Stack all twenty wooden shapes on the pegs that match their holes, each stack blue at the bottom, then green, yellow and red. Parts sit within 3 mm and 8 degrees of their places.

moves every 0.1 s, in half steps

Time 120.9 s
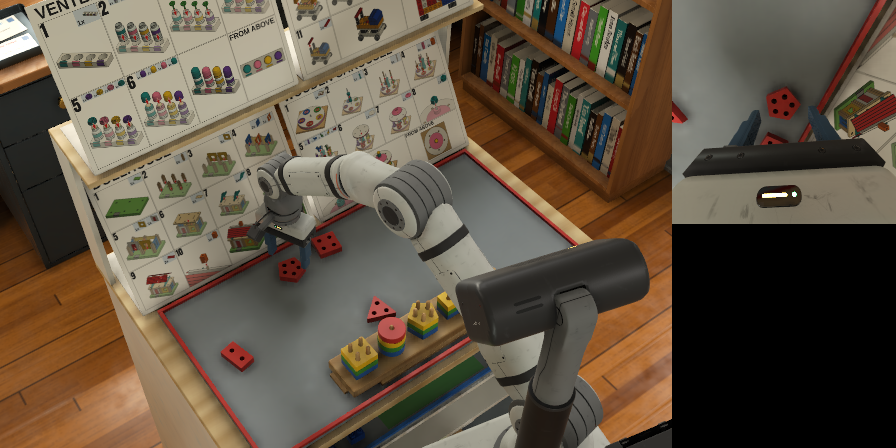C548 R460854546500600500413500550068e516751487

hold
R500526498
R500550498
R500550500
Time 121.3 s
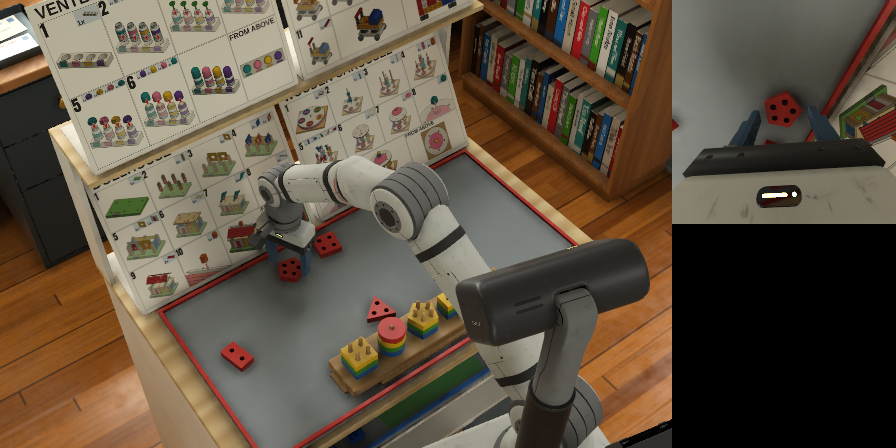C548 R460861546500600500414500550068e515753488

R500530500500500500484
R500514500
hold
R500500500
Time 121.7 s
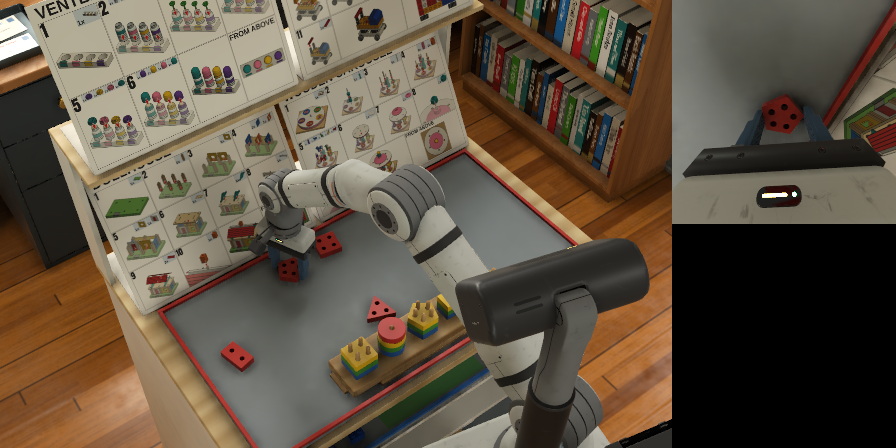C548 R460863546500600500414500550056e514755489

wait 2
R500500500500500500496
R500496500
R500488500
R504466498
R510444494
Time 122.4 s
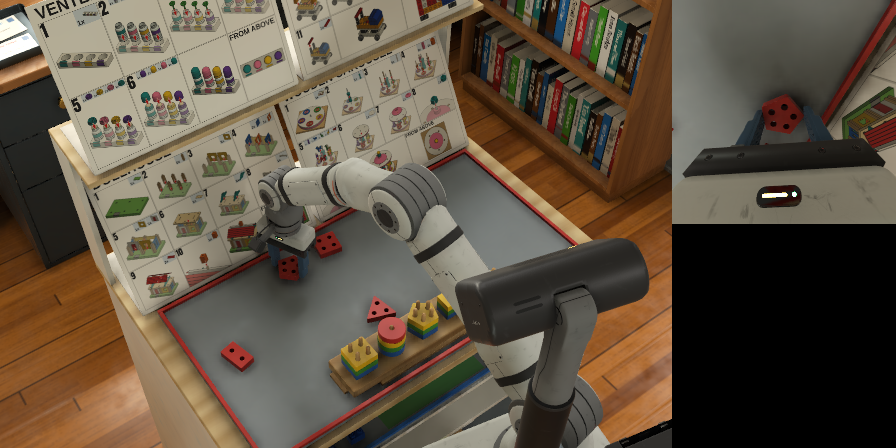C548 R460860546500600500414500550056e515753488

R528422481500506500500
R547410467500512500500
R569418453500516500500
R587440442500522498500
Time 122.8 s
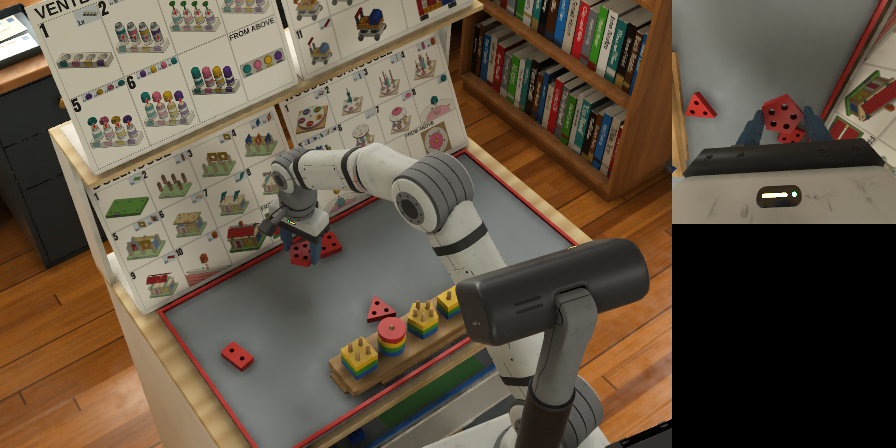C548 R470843540499600500417499556056e525739480

R599464436500524498500
R605480434498524498500
R609490432498524500500
R609496432498524500500
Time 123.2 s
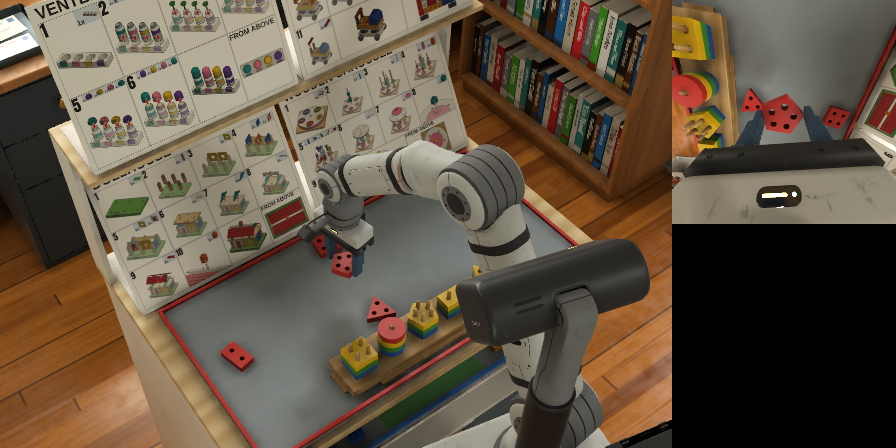C548 R491838526499600500429499570056e540725467

R609500432500524498500
R609504432500522498500
R605508436500518498500
R593508442498512498500
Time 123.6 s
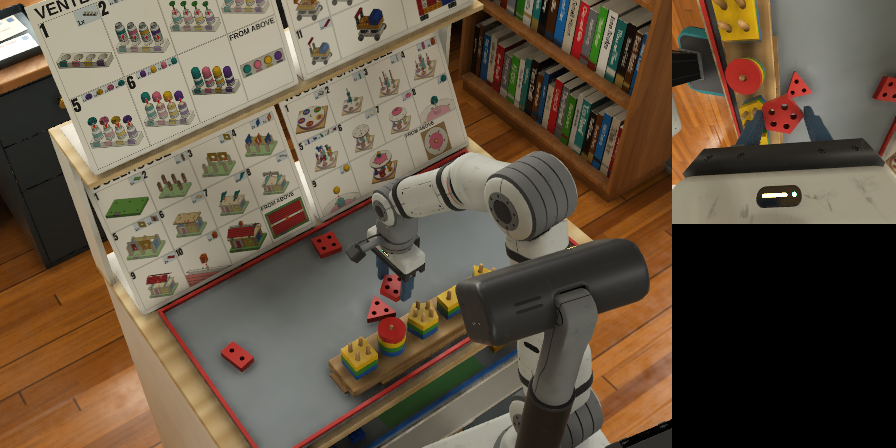C548 R515838512499600501441499581056e554718454

R567512459498506498500
R540514475
R518510490
R506502496500500500500
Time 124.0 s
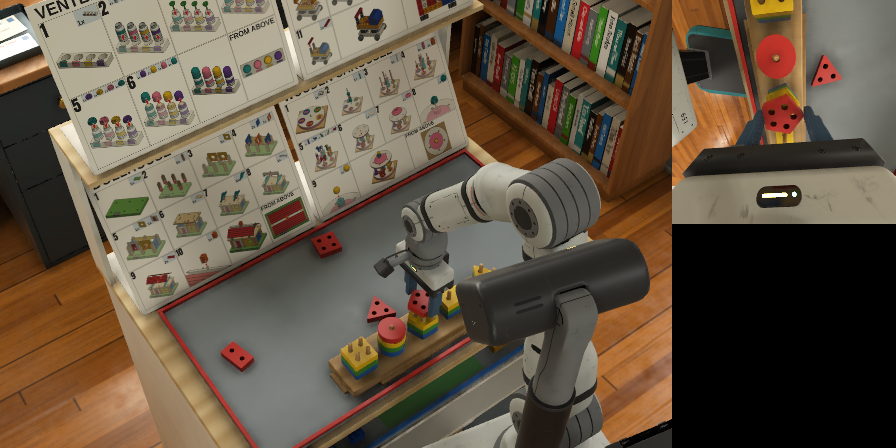C548 R525841506500600500443500582056e558716450

R500500500
hold
hold
R500506500500502500500
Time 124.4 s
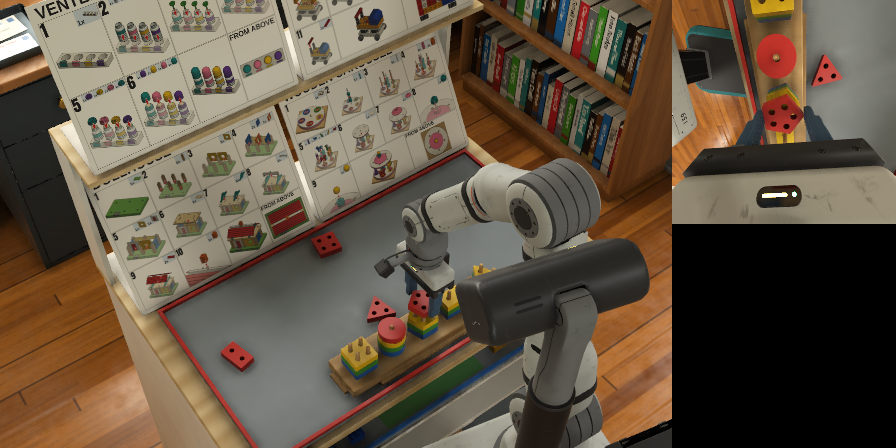C548 R525841506500600500443500582056e558716450

R500514500
R500522502
R502524500
R502520500
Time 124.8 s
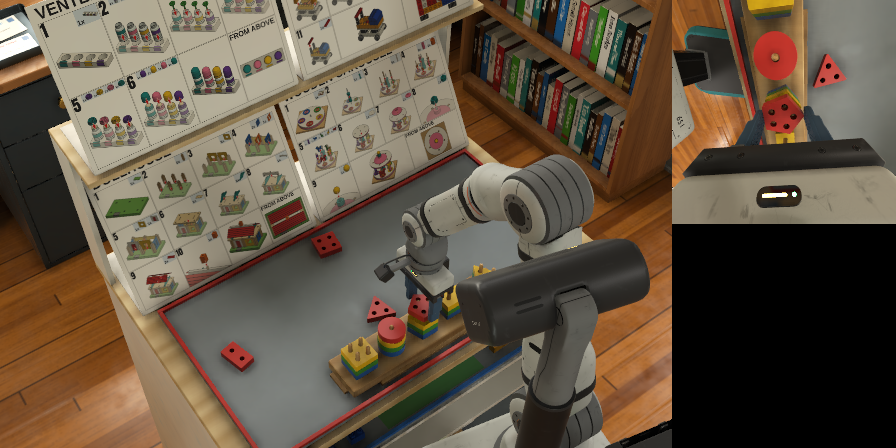C548 R525845506500600500444500583056e556717453

R500516500
R500510500
hold
R500500500
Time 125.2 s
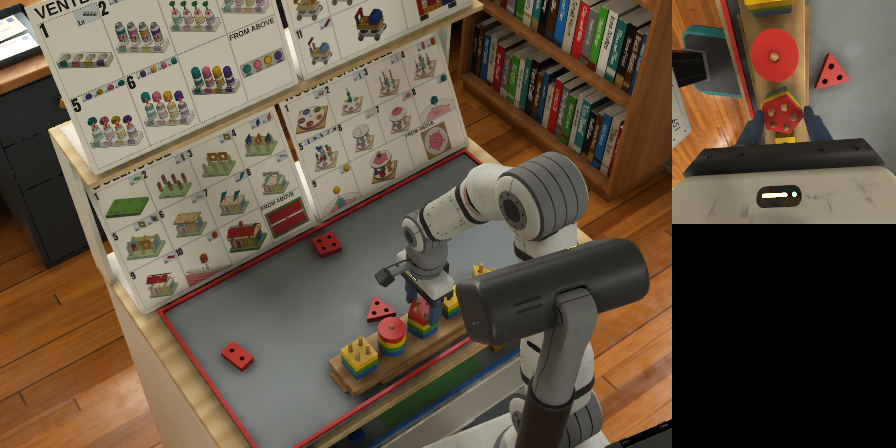C548 R525847506500600500444500583056e555717454

hold
R500500500500500500514
R500498500500500500510
hold
R500496500
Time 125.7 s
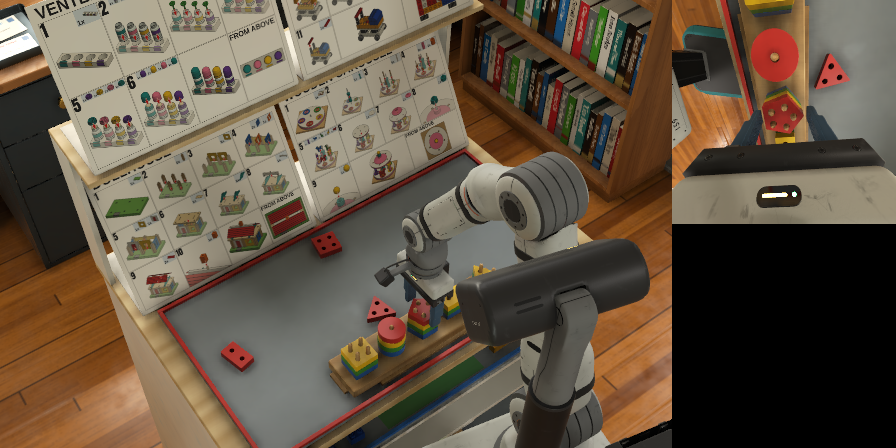C548 R525847506500600500444500583066e555717454

R500496500
R500492500
R498488500
R498472502
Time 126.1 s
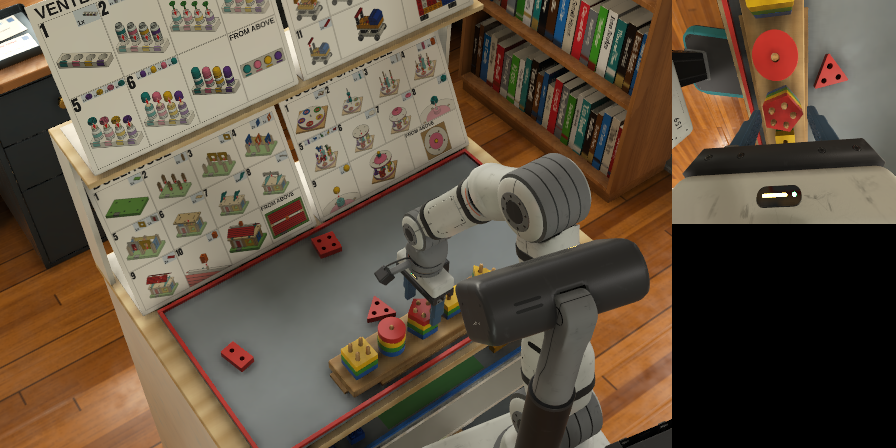C548 R525846506500600500444500583066e556717453

R494462508500500500493
R477468530
R453482559500502500500
R433494581500506500500
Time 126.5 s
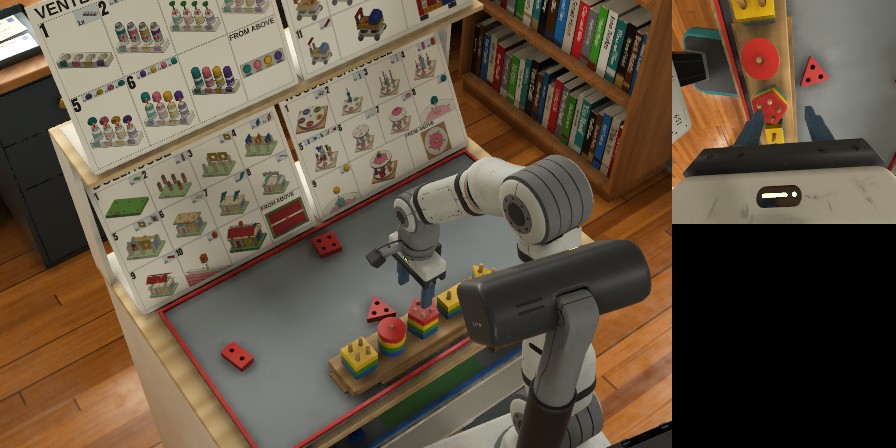C548 R519839512500600500444500583059e555717454

R426500593500508500500
R422500599500510500500
R422502601500510500500
R422502599500508500500
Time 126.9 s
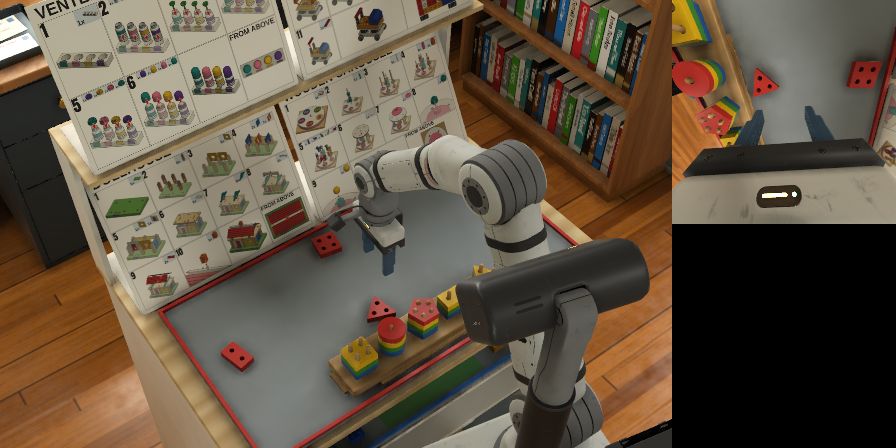C548 R503839533501600500450501587059e544726470

R424502597502508502500
R424510597502510502500
R428524595500510500500
R437546581500508500500
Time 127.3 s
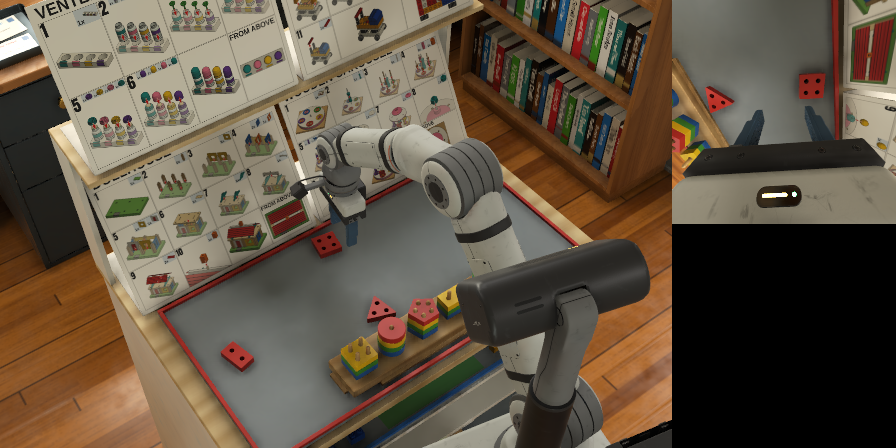C548 R486842554501600499456501590059e532739486

R449560563
R469554537502502502500
R486540516
R496520502
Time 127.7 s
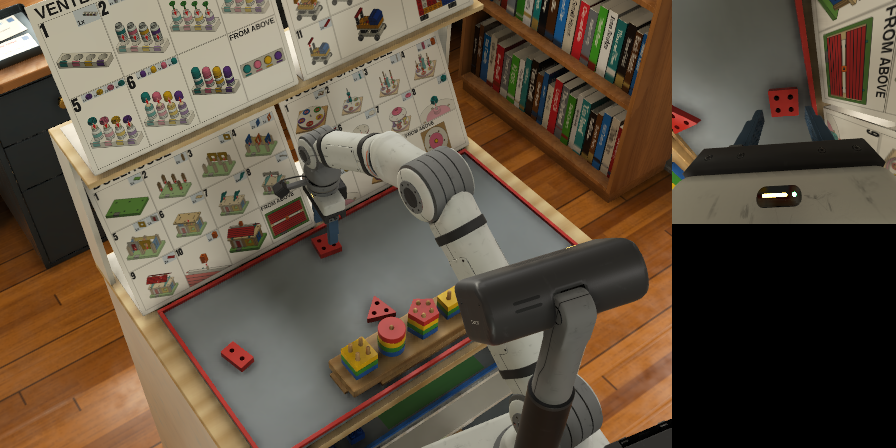C548 R479853563500600499458501591059e525751495

R500506498
hold
hold
hold
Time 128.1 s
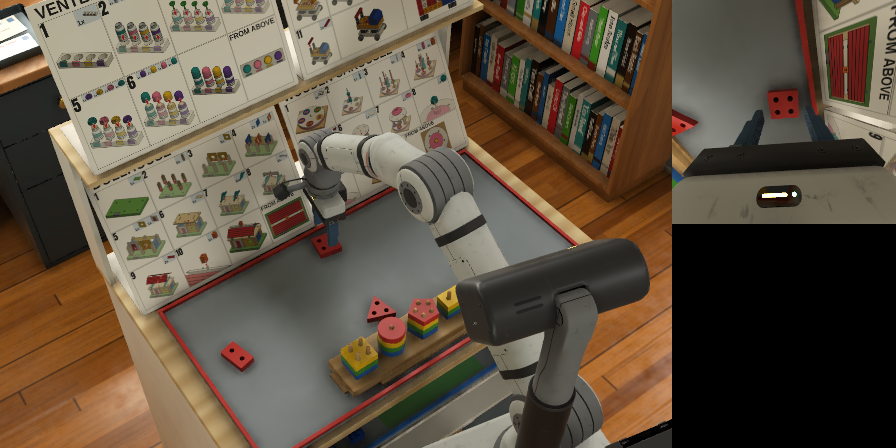C548 R479853563500600500458500591059e525751495

R500528500
R500552500
R500550500
R500528500
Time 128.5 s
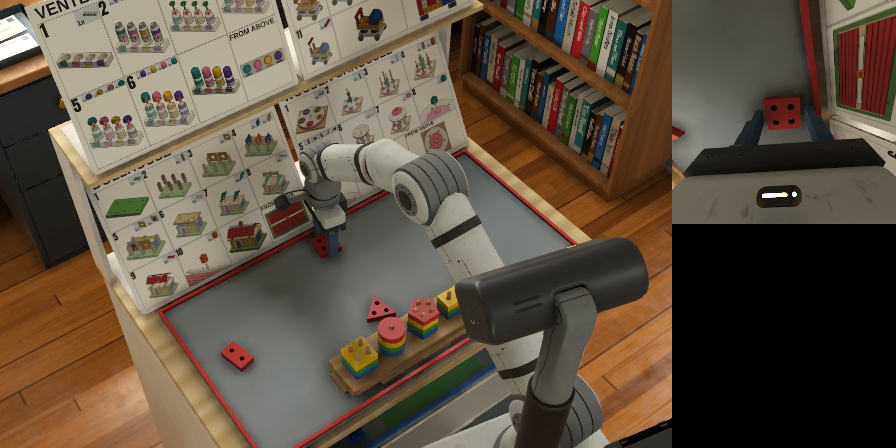C548 R479862563500600500458500591059e524755497

R500512498
R500506498500500500488
R500504500
R500502500
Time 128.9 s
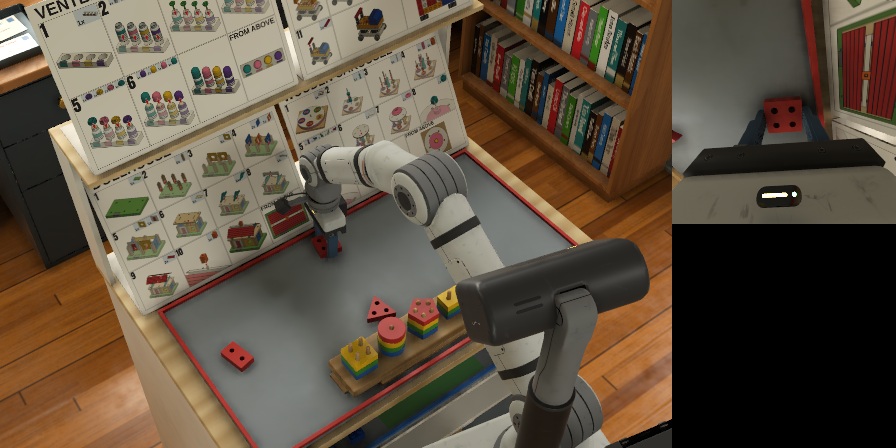C548 R479863563500600500458500591050e523756498

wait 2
R500500500500500500496
hold
R500496500
R500486498
R500464496
R504442488
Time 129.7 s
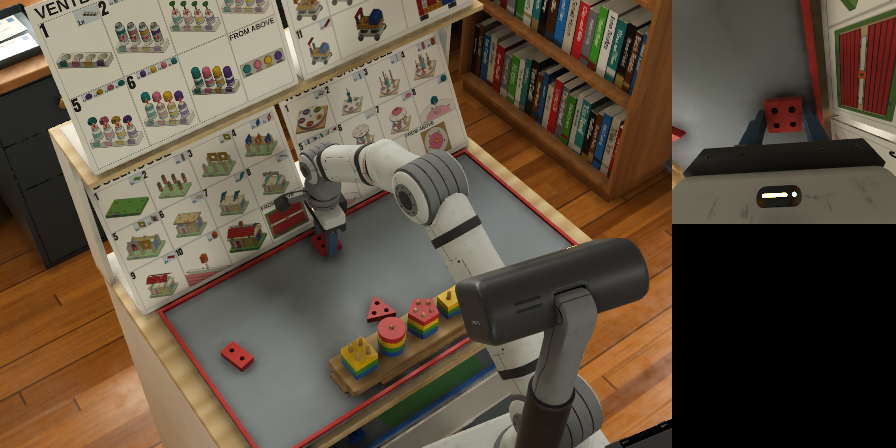C548 R479860562500600500458500591050e524754496

R507418466500498500500
R513406440500496500500
R516418410500494500500
R520442390500492500500
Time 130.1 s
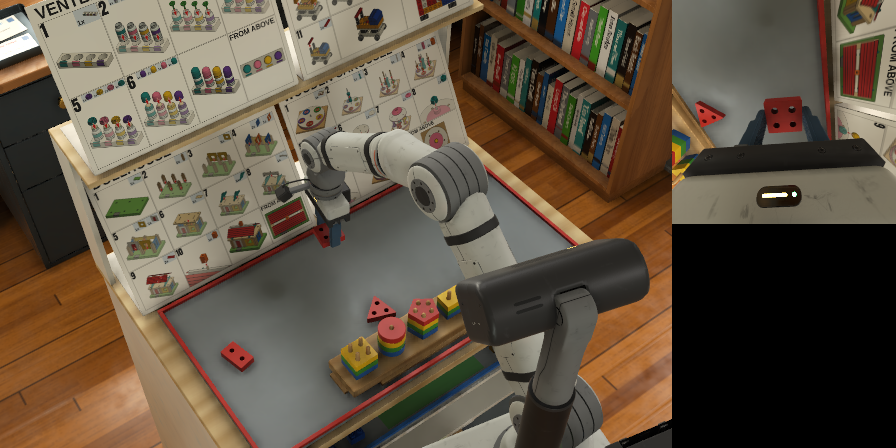C548 R481843550500600500456499590050e530739484

R524466378498490500500
R528482371498492498500
R528494371498492498500
R526500372500490500500
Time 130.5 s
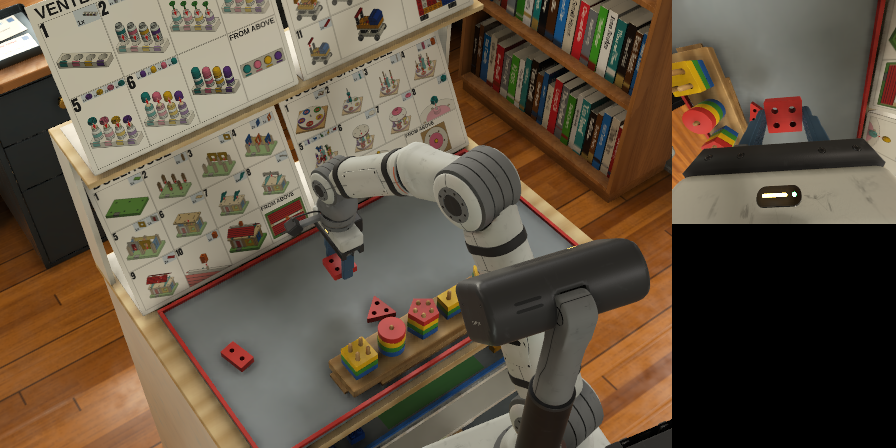C548 R487838524500600500450500587050e538726466

R526502370498490500500
R526500372498492500500
R522504378498494500500
R518508390498496500500
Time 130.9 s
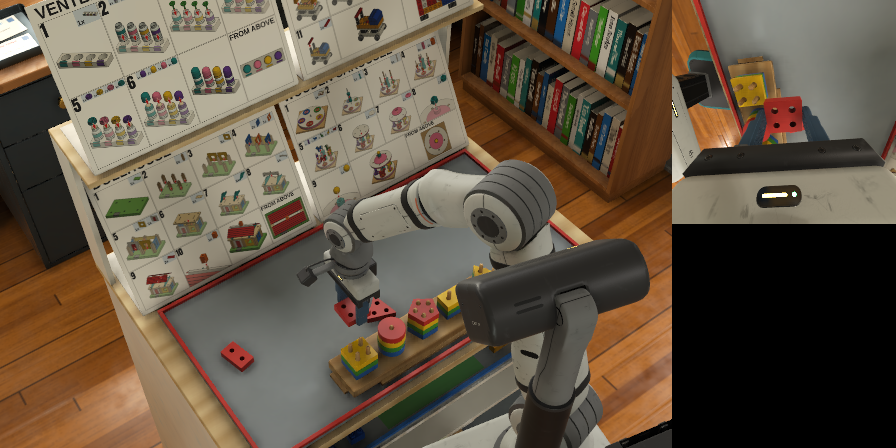C548 R492838497500600501445499583050e546718451

R515512420
R509514452
R504510480
R500504494
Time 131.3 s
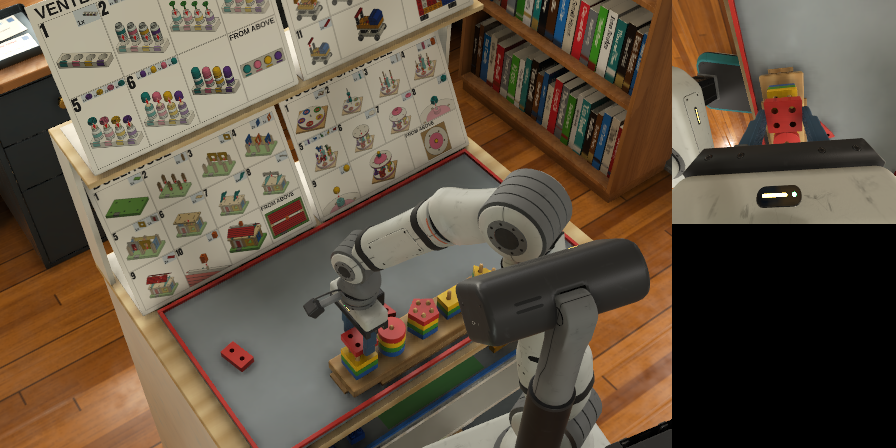C548 R495841485500600500444500583050e549717446

hold
hold
R498508500500498500500
R498516498
R498522498
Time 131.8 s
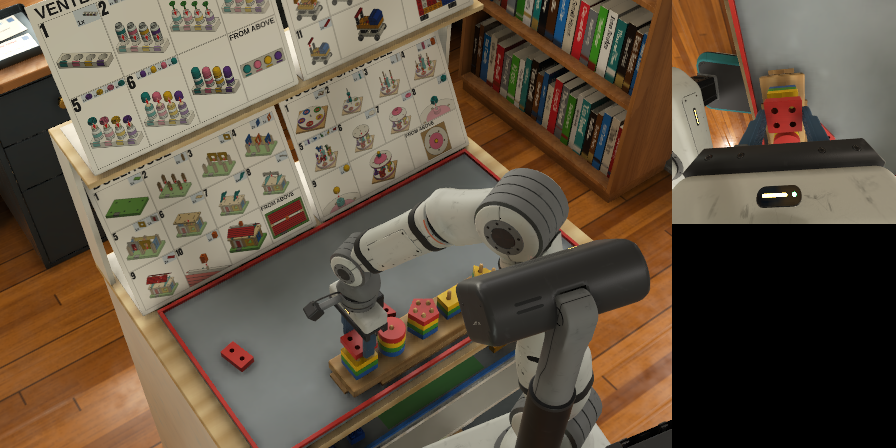C548 R494842484500600500443500582050e547717446

R500522498
R500520500
R500518500
R500510500
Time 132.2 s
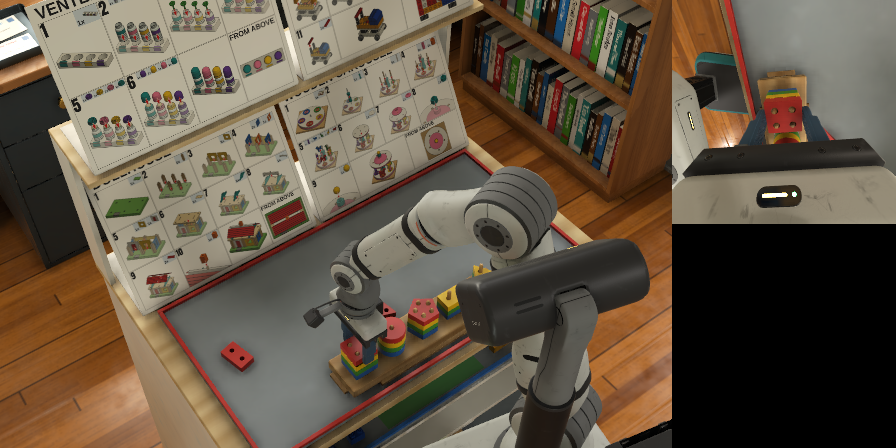C548 R494847484500600500443500582050e544718448

hold
hold
R500500500500500500514
R500498500500500500510
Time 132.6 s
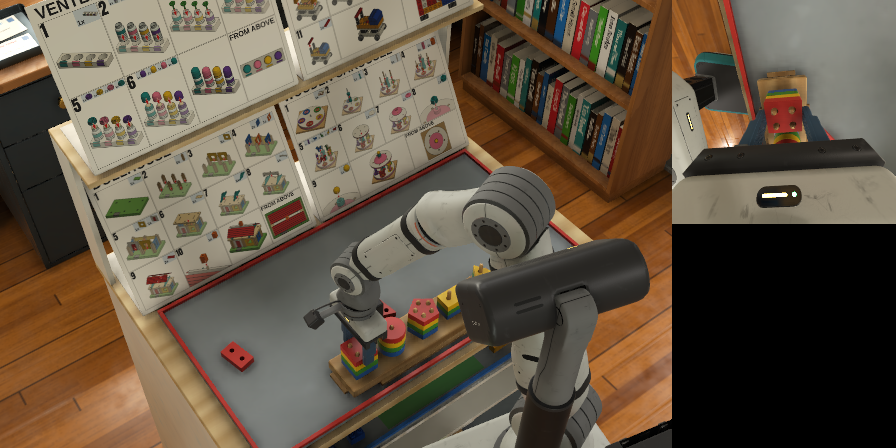C548 R494847484500600500443500582051e544718449

hold
R500496498
R500492498
R498486500
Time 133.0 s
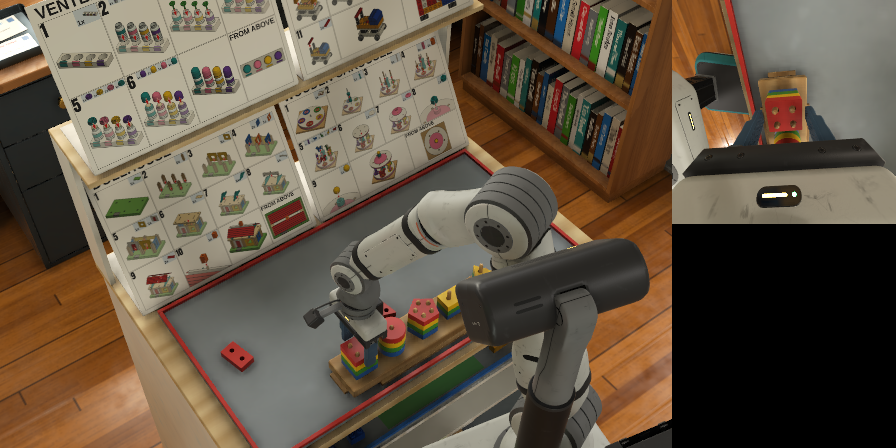C548 R494846484500600500443500582060e545718448

R492472502
R478460504500504500486
R444468509500524500500
R410484516500546500500
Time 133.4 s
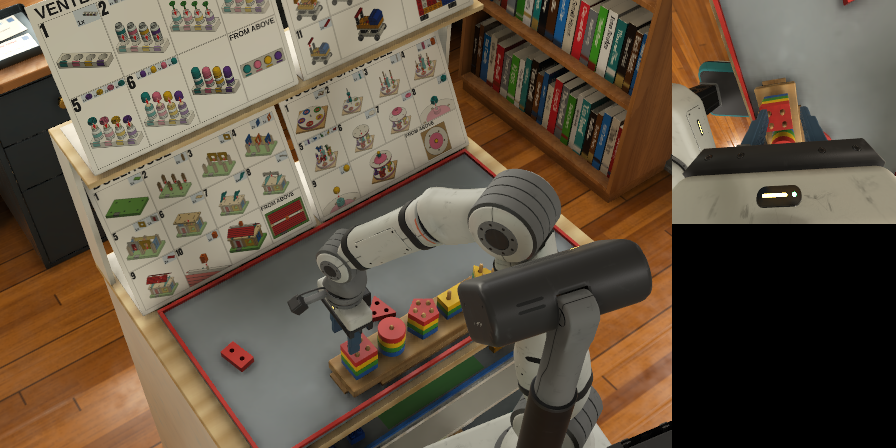C548 R486839485500600500454500589046e545718447

R392496520500564498500
R392500520500574500500
R394502518500578502500
R394504518500580502500
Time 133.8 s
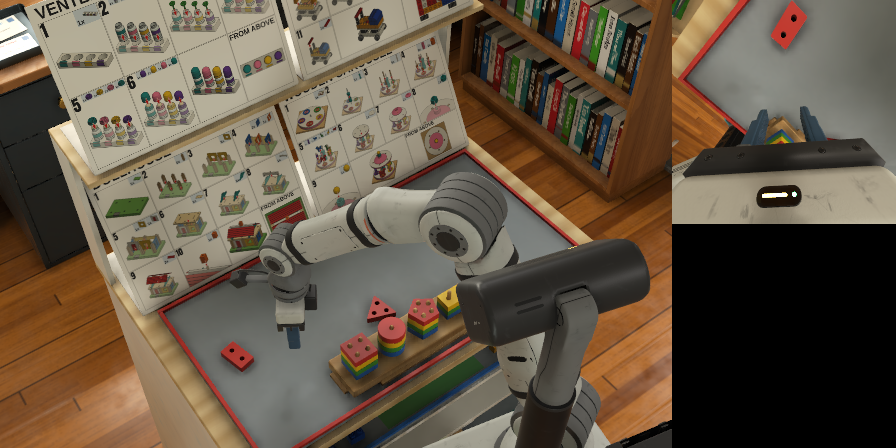C548 R463839489500600500506500600046e530724452

R392510518500582500500
R394522518500580500500
R404542516500572502500
R418556513500558502500
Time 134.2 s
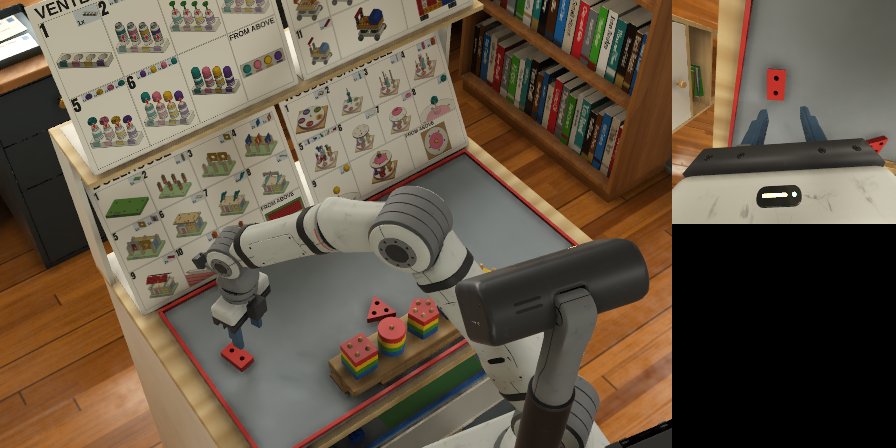C548 R441846493500600500558500581046e513735458

R450554507500536502500
R478544502
R496524500
hold
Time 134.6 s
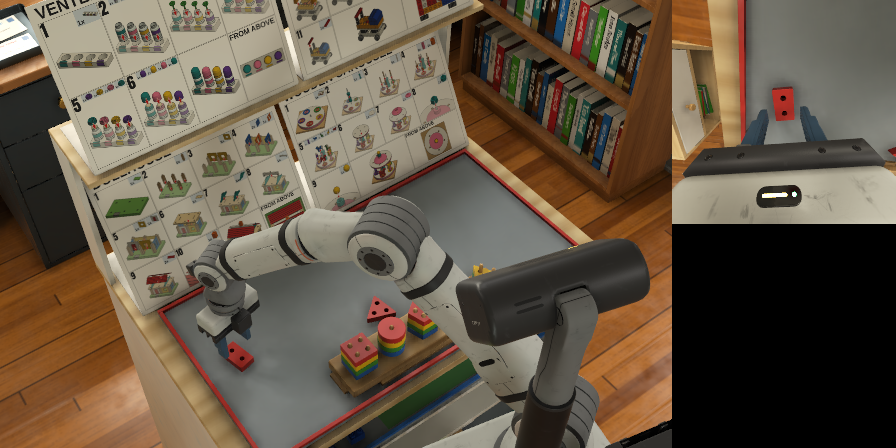C548 R436854493500600500567500575046e506743460

R502500500500500500500
hold
R500504500
R500526500
R500548498
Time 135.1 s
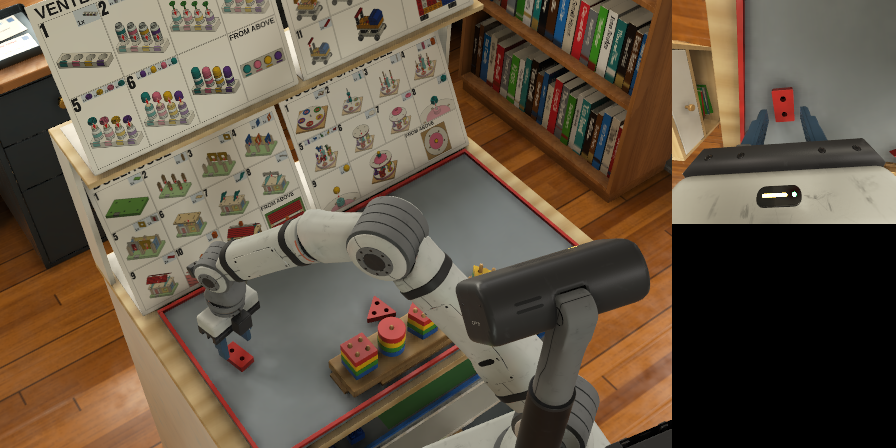C548 R436856493500600500567500575046e505744461

R500548498
R500532500500500500485
R500514500
R500506500
